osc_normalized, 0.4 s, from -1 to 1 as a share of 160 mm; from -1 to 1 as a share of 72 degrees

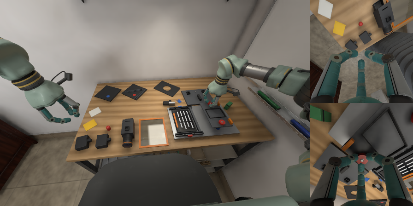R 543 -386 856, 0 0 -100, -31 95 0, 17, tips 0 -16 146, 17 11 147, -13 6 145. L 403 284 997, 0 -18 -98, 0 -98 18, 20, tips 0 18 147, 16 -9 147, -15 -9 147. Base. Head -6 46. Camera 106 -8 1340, 69 -7 -72, -10 -100 0

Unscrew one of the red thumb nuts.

[0.000, 0.000, 0.000, 0.000, 0.000, 0.000, 0.61, 0.000, -0.058, 0.009, 0.043, 0.033, 0.013, -0.051, 0.024, 0.009, 0.000, 0.000, 0.000, 0.000, 0.000, 0.000, 0.72, 0.000, 0.000, 0.000, 0.000, 0.000, 0.000, 0.000, 0.000, 0.000, 0.000, 0.000, 0.000, 0.000, 0.000]
